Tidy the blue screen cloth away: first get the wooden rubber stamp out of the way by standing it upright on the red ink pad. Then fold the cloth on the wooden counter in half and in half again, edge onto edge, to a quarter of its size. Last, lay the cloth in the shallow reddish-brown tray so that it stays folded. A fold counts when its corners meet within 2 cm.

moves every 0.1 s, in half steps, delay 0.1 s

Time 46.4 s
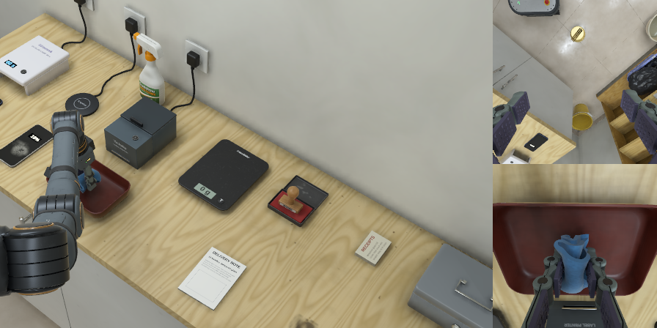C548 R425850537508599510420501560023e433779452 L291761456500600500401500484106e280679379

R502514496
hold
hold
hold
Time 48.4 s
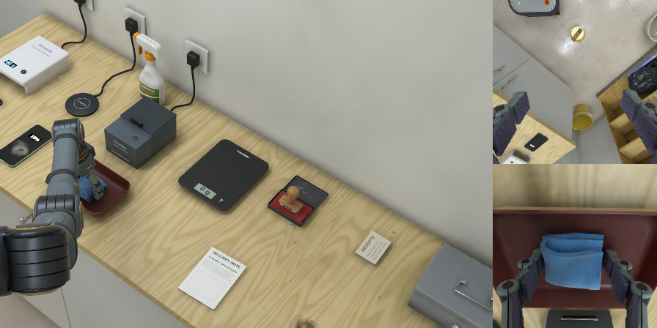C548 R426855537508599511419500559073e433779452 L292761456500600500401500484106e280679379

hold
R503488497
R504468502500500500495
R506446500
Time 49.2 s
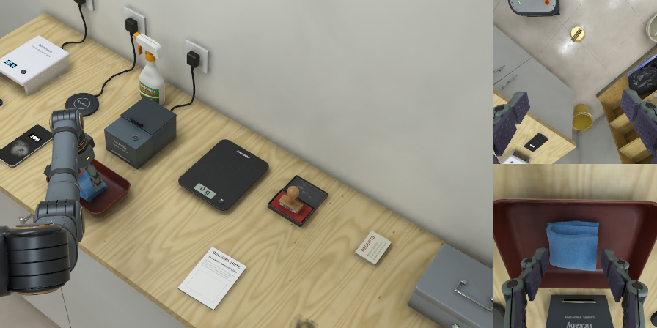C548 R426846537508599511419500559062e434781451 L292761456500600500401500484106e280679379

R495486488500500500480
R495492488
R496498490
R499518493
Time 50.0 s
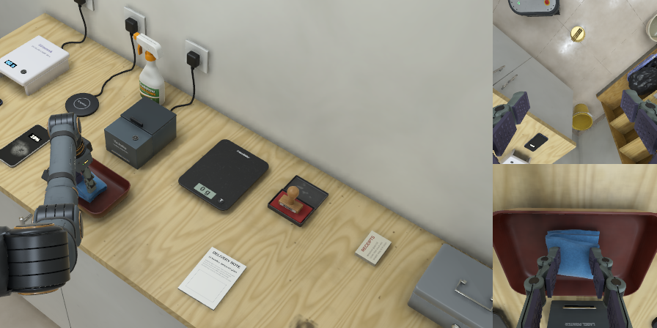C548 R425849536508599511419500559036e433782449 L292761456500600500401500484106e280679379

hold
hold
hold
hold
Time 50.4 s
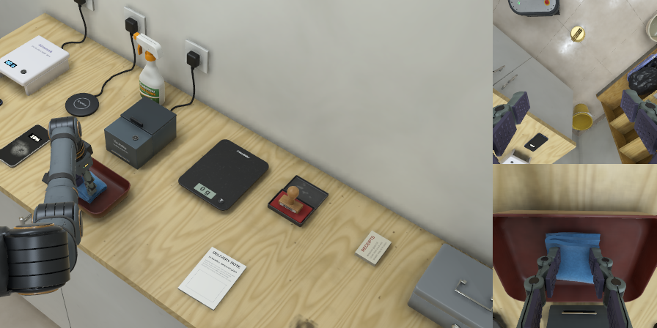C548 R424851536508599512419500559036e433782450 L292761456500600500401500484106e280679379

hold
R500482497
R500460497497500500532
R499432496
R496410493499500499540
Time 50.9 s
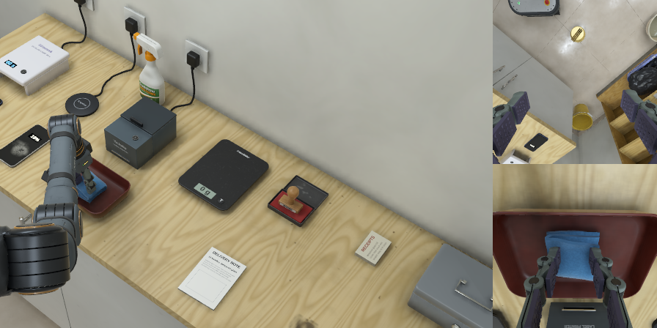C548 R424848536508599511419500559036e433782449 L292761456500600500401500484106e280679379

R494386487500500500540
R490376482500500500540
R494402484500500500540
R498442489499500499527
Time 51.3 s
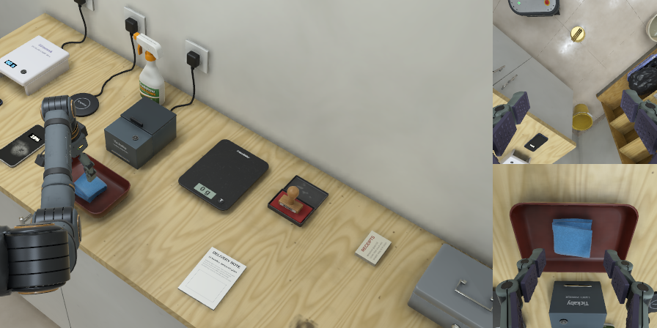C548 R423831534508599511419500559080e432784448 L292761456500600500401500484106e280679379

hold
hold
hold
hold
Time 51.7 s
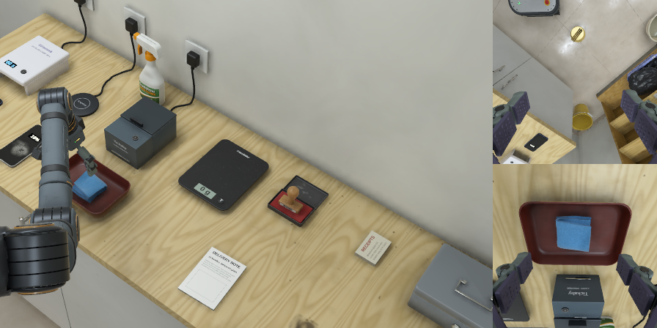C548 R423827534509599511419501559100e431783448 L292761456500600500401500484106e280679379

hold
hold
hold
hold
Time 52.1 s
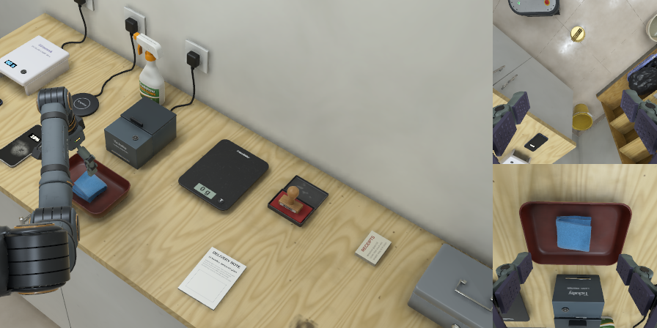C548 R423827533509599511419501559100e431783448 L292761456500600500401500484106e280679379

hold
hold
hold
hold
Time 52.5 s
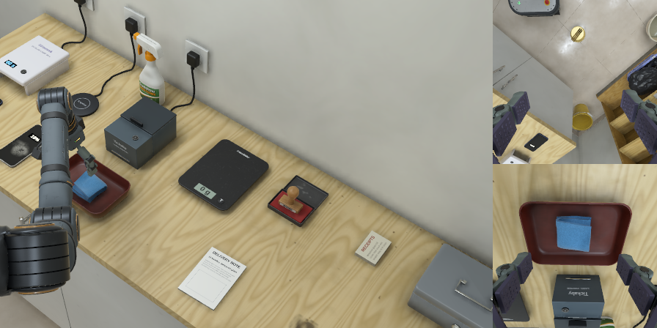C548 R423827534509599511419501559100e431783448 L292761456500600500401500484106e280679379

hold
hold
hold
hold
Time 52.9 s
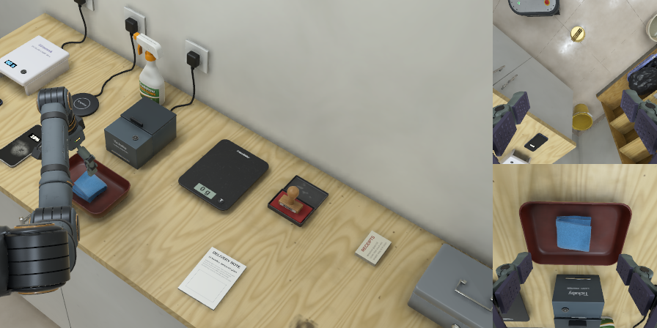C548 R423827534509599511419501559100e431783448 L292761456500600500401500484106e280679379

done
